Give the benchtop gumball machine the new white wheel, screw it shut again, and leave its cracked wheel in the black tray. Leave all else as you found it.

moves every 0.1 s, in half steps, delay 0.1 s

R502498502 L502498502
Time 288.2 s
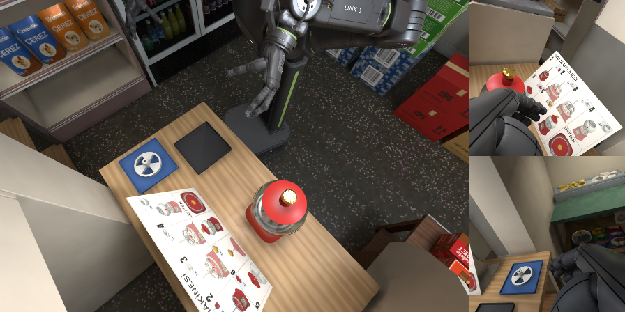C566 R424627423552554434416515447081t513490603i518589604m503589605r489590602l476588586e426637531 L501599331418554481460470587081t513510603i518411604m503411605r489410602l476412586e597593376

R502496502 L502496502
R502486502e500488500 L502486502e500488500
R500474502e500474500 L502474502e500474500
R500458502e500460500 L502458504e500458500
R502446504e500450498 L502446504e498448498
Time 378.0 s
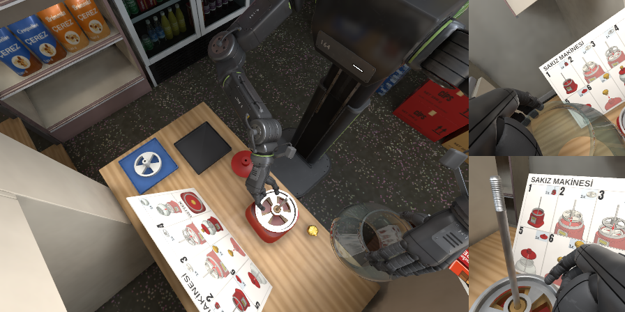C566 R523662285546577456431500427032t513508605i512569605m505536562r491534556l482533550e493627392 L567609257491599510572500569081t513512602i518405600m504406605r489410602l476413587e660587281

R527536481t500501500i500498500m500500501r500499500l501500500 Lt496486502i500512504m501516502r502508502
R519526487i500503500m500500501
Rt500496500m500500501r500500501
R504504500
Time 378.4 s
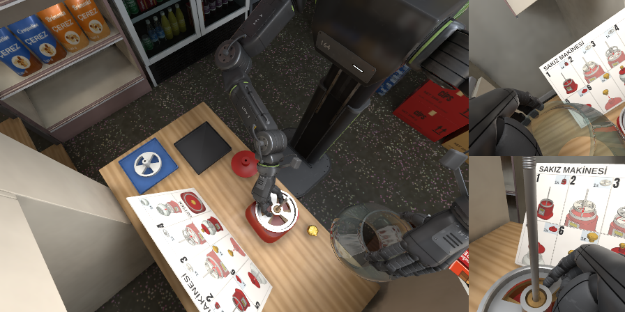C566 R528669280546577456431500427028t513511605i513567605m505536563r491533555l482533550e498630388 L567609257491599510572500569081t513512602i518405601m504406605r489410602l476413587e660587281

hold
hold
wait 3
R500498506
hold
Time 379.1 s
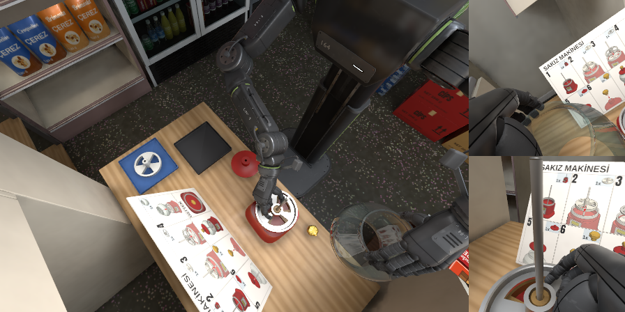C566 R528669280546577456431500427031t513510604i513569605m505536562r491534556l483533550e498630388 L567609257491599510572500569081t513513602i518405601m504406605r490410602l476413587e660587281

hold
hold
Rt500504500i500497500
Rt500506500i500495500
Ri500495500
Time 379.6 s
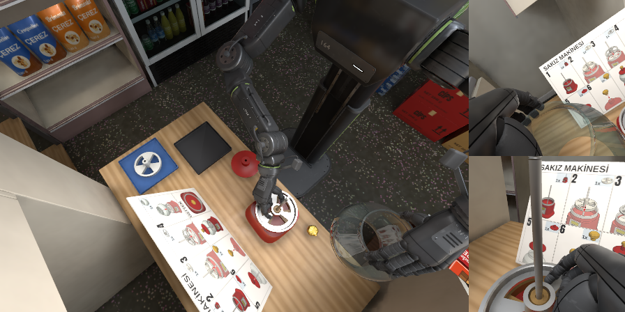C566 R528669280546577456431500427030t513510604i513569605m505536562r491534556l483533550e498631388 L567609257491599510572500569081t513513602i518405601m504406605r490410602l476413587e660587281

Rt500505500i500495500
Rt500504500i500495500 Lt498485503i499512504m500516502r501509502
Ri500495500
Rt500504500i500495500
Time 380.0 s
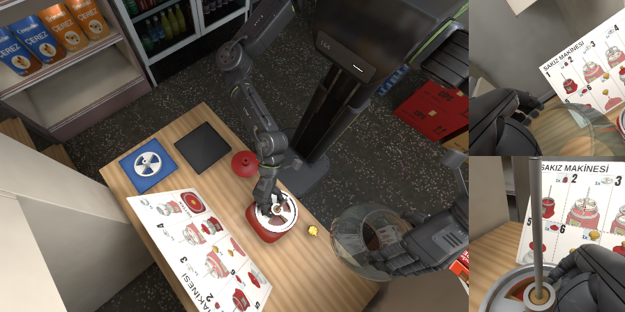C566 R528669280546577456431500427020t513517604i513562605m505536562r491534556l483533550e498631388 L567609257491599510572500569081t513513602i518405601m504406605r490410602l476413587e660587281

Rt500499500i500497500
Rt500506499i501493499r500500499l500500499 Li499510503m500514502r501506501
Rt501514497i502486496m500500497r500500497l500500498
Rt502520495i503481494
R500494504l500500498
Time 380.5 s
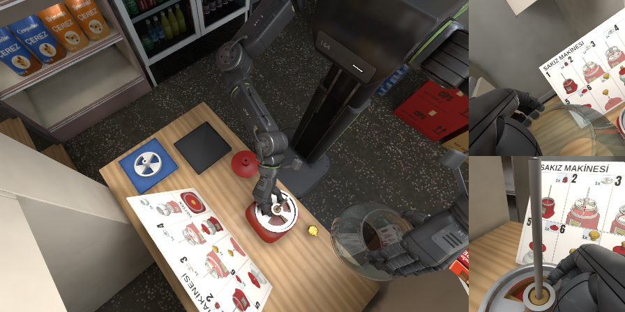C566 R528669280546577456431500427017t513518604i513559605m505536560r491534553l482533548e498631388 L567609257491599510572500569081t513515602i518407601m504407605r489411603l476413587e660587281

R500488504t502520495i502481495m500500497r500500498l501500498
R500480504r500500498
R500470504m500500497r500500498l501500498
R500454504i503481494m500500497r500500498l500500498
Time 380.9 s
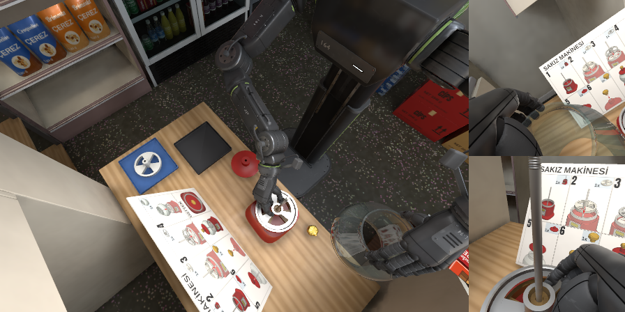C566 R528667280546577456431500428016t513519604i513559606m505536557r492534551l483533546e497630388 L567609257491599510572500569081t513515602i518407601m504407605r489411603l476413587e660587281

R500436504
R502416504m500500498r500500498l500500498e481458489
R502400504e477446487
R500390502m500501498r500501498l500501499e477440485
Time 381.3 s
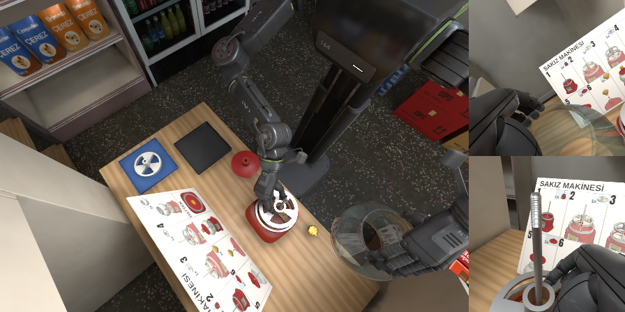C566 R528654280546577456431500428016t512519604i514558606m505536554r492533549l482533544e494624387 L567609257491599510572500569081t513515602i518407601m504407605r489411603l476413587e660586281

R500388504e481442485
R500386504e483442485
R500386504e487440483 Lt497483503r501507502
R500386504t503520494r500501499l500501499e489438483
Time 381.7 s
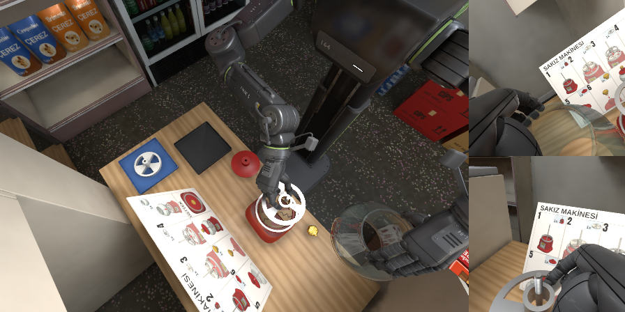C566 R528635280546577456431500428017t512519604i514558606m505537553r492534548l482534544e491614385 L567609257491599510572500569081t513515602i518407601m504407605r489411603l476413587e660586281

R494392508
R467422526500502500500
R434464544500504500500
R411510557500508500500
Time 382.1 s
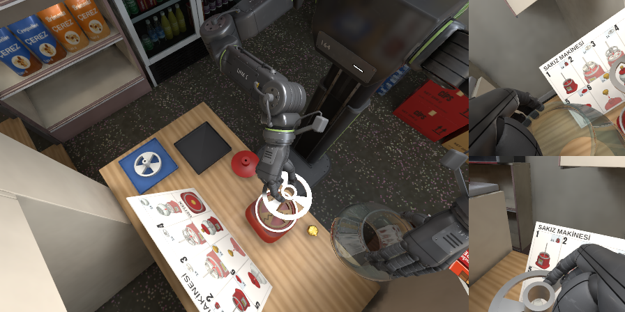C566 R523621283545578456430500428017t513519604i514558606m505537553r492535547l482535543e487606387 L567609257491599510572500569081t513514602i518406601m504407605r489411603l476413587e660586281

R403544561500510500500e464524580
R409572559500510500500e472534580
R417588552500510500500e482542575
R430602546500510500500e493550562
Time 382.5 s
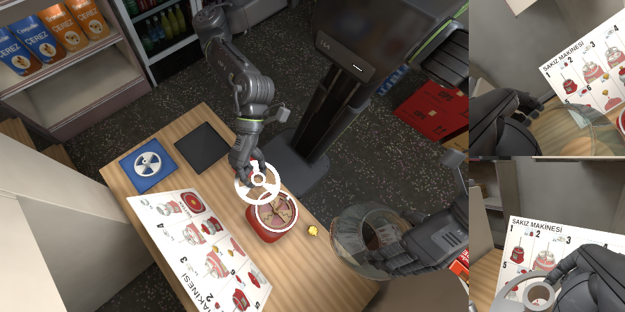C566 R507631293543577453426500433017t513519604i514558606m505537553r492535547l482535543e482612401 L567608257491599510572500569081t513514602i518406601m504407605r489411603l476413587e660586281

R442612539500510500500e501554556
R456622532500510500500e510558542
R465626526500510500500e518560531
R475630519500510500500e525562521
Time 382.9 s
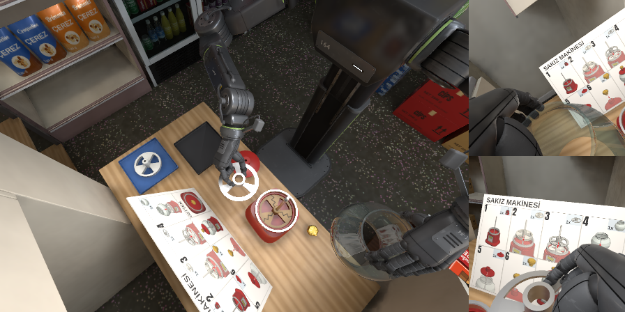C566 R498652298540577451422500437017t513519604i514559606m505537553r492535547l482535543e483622409 L567609257491599510572500569081t513514602i518406601m504407605r489411603l476413587e660587281

R481632517500510500500t504519495i501481494r500501499e531564512
R485634515500510500500e536564508
R487632513500510500500e540562502
R491624511500508502500e540556498
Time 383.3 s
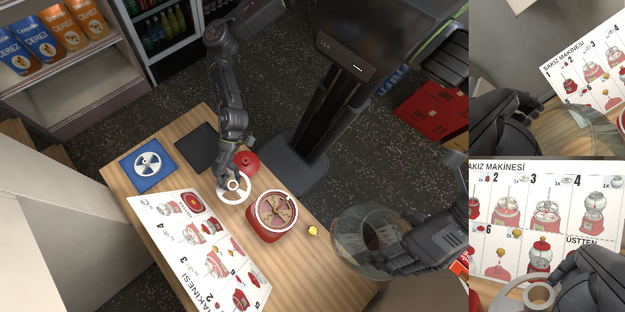C566 R495675300538577449419501441017t515519604i512558605m505537553r492536547l482535543e489632411 L567609257491599510572500569081t513514602i518406601m504407605r489411603l476413587e660586281

R493612510500508502500t500520494i503482494e540550494
R496590508
R498570506
R500552502
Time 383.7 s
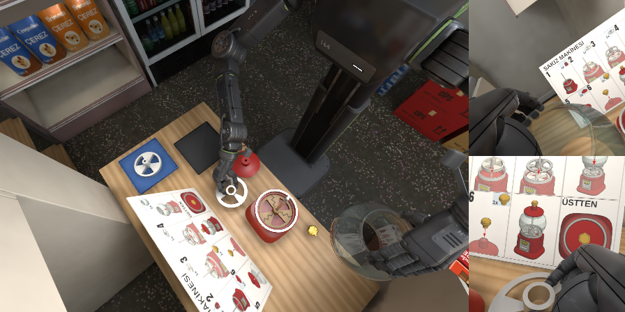C566 R494693301536578448417500444017t514519604i512559605m505537553r492536547l482535543e495640410 L567609257491599510572500569081t513514602i518406601m504407605r489411603l476413587e660586281

R500538502
R500524502
hold
hold
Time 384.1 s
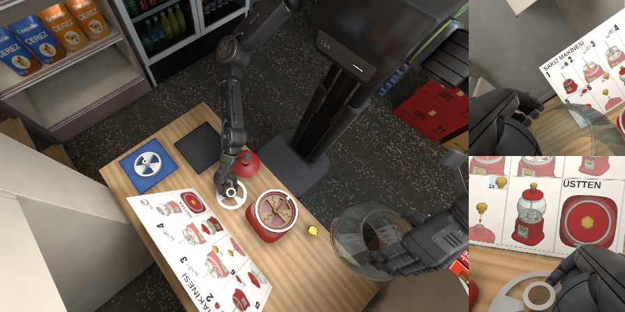C566 R494698301535578448417500444017t514519604i512558605m505537553r492536547l482535543e497642409 L567609257491599510572500569081t513514602i518406601m504407605r489411603l476413587e660586281

hold
Rt500515496i502486496
R500498504500502498500t500505499i501495499 Lt496484502i500511503r501508502
Rt500499500i500501500
R498494504500500500500i500501500
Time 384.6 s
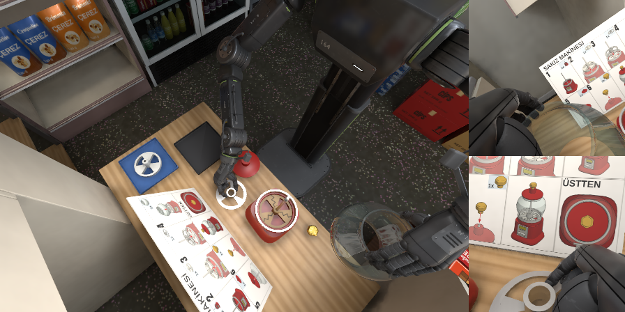C566 R493698301535577447417500445018t513518604i512559605m505537553r492536547l482535543e497642409 L567609257491599510572500569081t513513602i518406601m504406605r489410603l476413587e660586281

R495478512t501498500i500502500
R491456520t501498500i500502500
R495424522498496500500t500495500i500506500m500500501r500499501l500500501e459464528
R505400518498492500500t499492500i500509500m500499505
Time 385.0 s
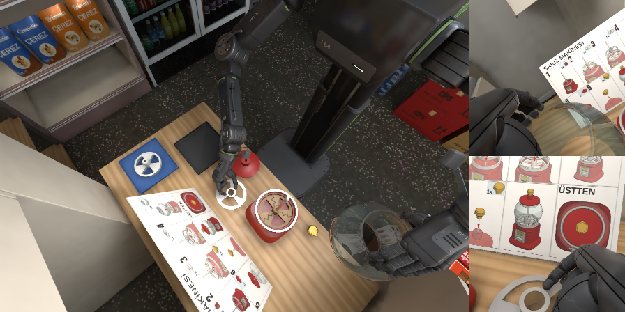C566 R492692303535577447417500444023t514515604i512563605m505537553r492536547l482535543e494640413 L567609257491599510572500569081t513512602i518405601m504406605r489410603l476413587e660586281

R530392500500488500500m500498506r500500504l500498504
R553392481500484498500t499496500m500499506r500499504l500499503
R570396466500482498500m500500505r500499506l501498505
R576398460500480498500e484456453 L502498502
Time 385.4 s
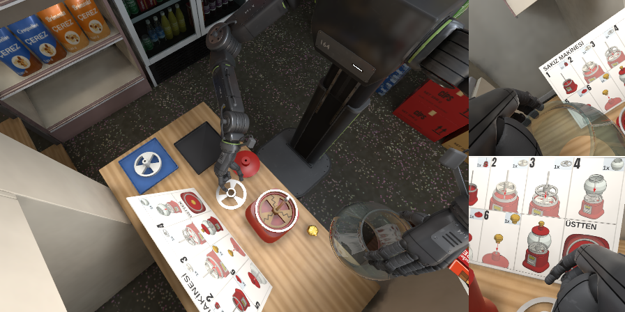C566 R499673301539577450422500438032t513508604i512570605m505536560r492534551l482533547e488632412 L567609257491599510572500569081t513512602i518405601m504406605r489410603l476413587e660587281

R578398460500480500500r500499504l501499503e487454447
R576404460500482500500e493456442
R576432458500484500500e507470438
R572464456500488500500m500500501e519488439
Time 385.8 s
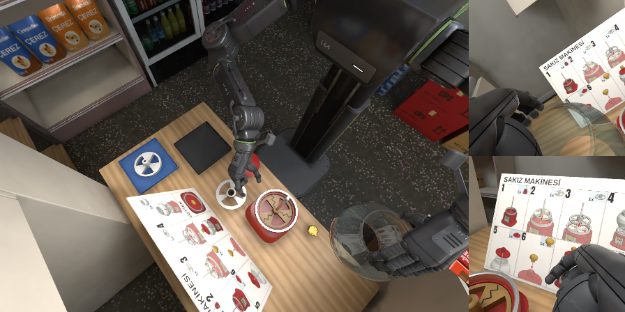C566 R511659294544577454428500431032t513508604i512570605m505536562r492533555l482532550e487627405 L567609257491599510572500569081t513512602i518405601m504406605r489410603l476413587e660587281

R558496463500492500500e523500449
R541512472
R521514485
hold
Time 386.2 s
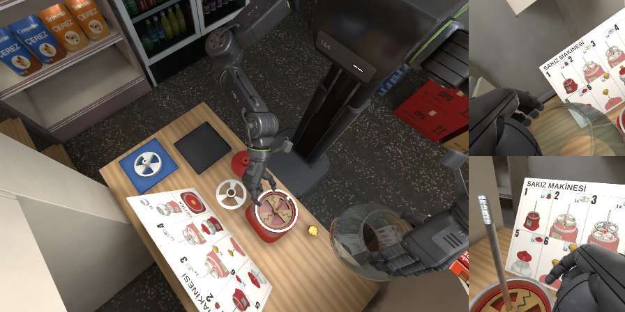C566 R521658287546578457431500427032t513508604i512570605m505536563r492533555l482532550e490626396 L567609257491599510572500569081t513512602i518405601m504406605r489410603l476413587e660586281

hold
hold
hold
hold
R510512495t500505500i501495500
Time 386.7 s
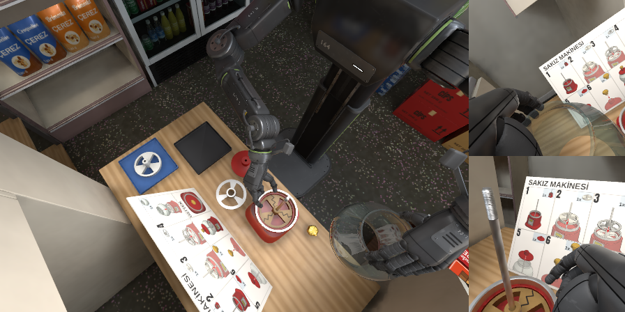C566 R521659287546577456431500427032t513508604i512570605m505536563r492533555l482532550e491626395 L567609257491599510572500569081t513512602i518405601m504406605r489410603l476413587e660586281

R519528485
R529540478t500505500i500495500
R533544474t500501500i500499500
R529540476t500506499i500494499m500500499r500500499
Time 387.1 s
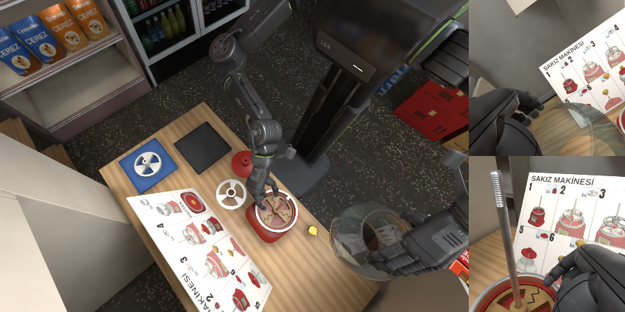C566 R524664284546577456431500427025t513513604i513565605m505536563r492533555l482532550e495630391 L567609257491599510572500569081t513512602i518405601m504406605r489410603l476413587e660586281

R523534483t500501500i500499500m500501500r499500500
R516522491t500504500i500495500
Rt500499501i500502501r500500501 Lt495484502i500513504m501516502r502509502
hold
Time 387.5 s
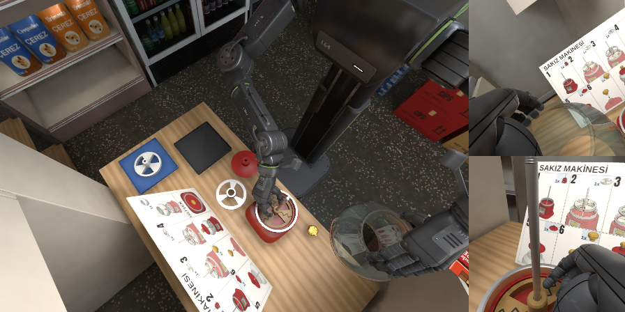C566 R528669280546577456431500427021t513516604i513562605m505537562r491533555l482532550e499632388 L567609257491599510572500569081t513512602i518405601m504406605r489410603l476413587e660586281

Rt500499500i500502500
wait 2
Rt500506500i500495500
Rt500505500
Rt500505500
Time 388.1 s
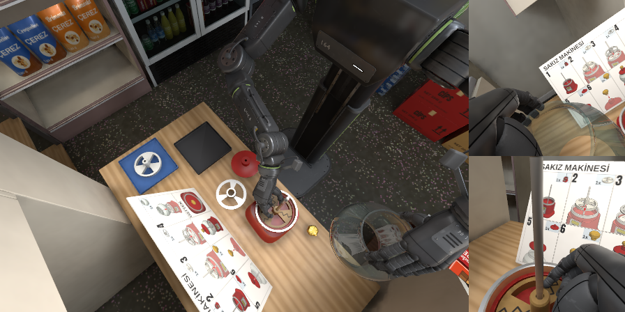C566 R528669280546577456431500427019t513517605i513562605m505537563r492533556l482532550e499632388 L567609257491599510572500569081t513513602i518405601m504406605r490410603l476413587e660586281

Rt500505500i500495500
Ri500495500
Rt500504500i500495500
Rt500504500i500495500
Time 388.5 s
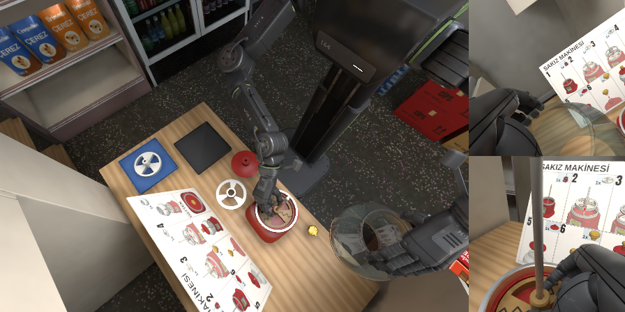C566 R528669280546577456431500427012t513522605i513556605m505537563r492533556l482532550e499632388 L567609257491599510572500569081t513513602i518405601m504406605r490410603l476413587e660586281

Rt500501500i500499500
Rt500507498i501493498m500499499r500500499
Rt501514495i502486495m500500497r500500497l500500498
Rt501518494i503482494 Lt497484502
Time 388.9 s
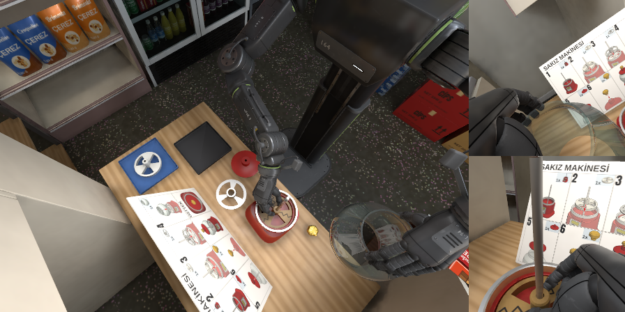C566 R528669280546577456431500427008t513524604i513554605m505537562r492533555l482532549e499632388 L567609257491599510572500569081t513513602i518405601m504406605r490410603l476413587e660586281

Rm500500497l501500498
R500496504i503483494m500500497r500500498l501501498
R500492504t502517494r500500498
R500484502m500500497r500500498l500500498
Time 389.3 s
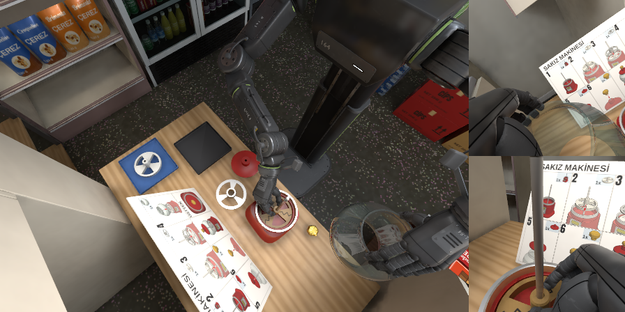C566 R528669280546577456431500427008t512525604i514553605m506537558r492533552l483533547e499632388 L567609257491599510572500569081t513513602i518405601m504406605r490410603l476413587e660586281

R500476502
R500462504m500500497r500500498l500500498
R500446504e484472495
R500426504e480462491
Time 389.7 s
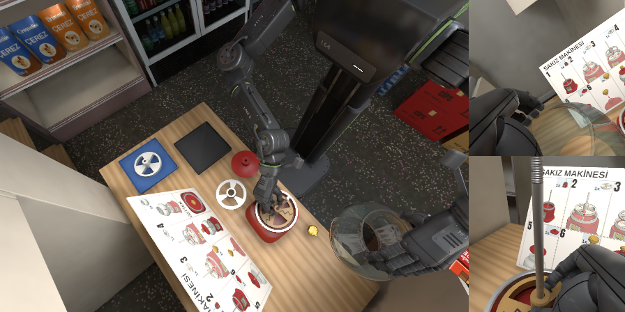C566 R528664280546577456431500428008t512525604i514553605m506537555r492533550l482533545e498630388 L567609257491599510572500569081t513513602i518405601m504406605r490410603l476413587e660586281

R500408504t503517495m500501498r500501498l500501499e477454489
R500396502e477450487
R500390502e479446485
R500388504e483446483
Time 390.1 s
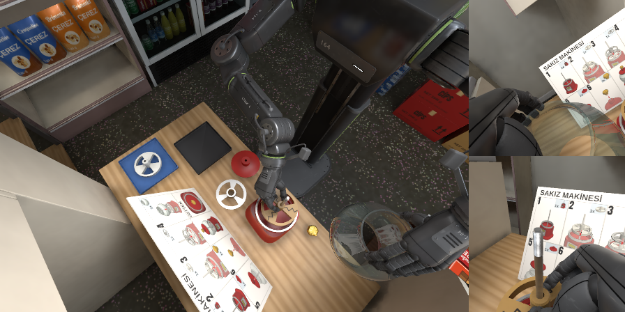C566 R528647280546577456431500428008t513525604i514553605m506538553r492534548l482534544e494622386 L567609257491599510572500569081t513513602i518405601m504406605r490410603l476413587e660587281

R500388504r499501499l500501499e485444483
R500388504e487442483
R500388504e489440483
R500386506e491436482
